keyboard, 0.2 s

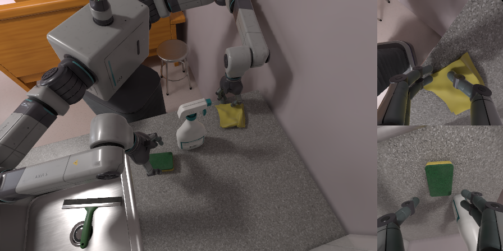R -108 599 199, 32 95 7, -10 -4 99, 81, tips 0 -50 145, 12 49 147, -12 48 147. L 167 665 471, 7 100 0, 78 -5 -63, 27, tips 0 23 145, 12 -22 146, -12 -21 147. Camera 1602, -1 88 47, 100 1 0

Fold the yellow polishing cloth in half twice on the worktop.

L> a1 f5 s1 i1
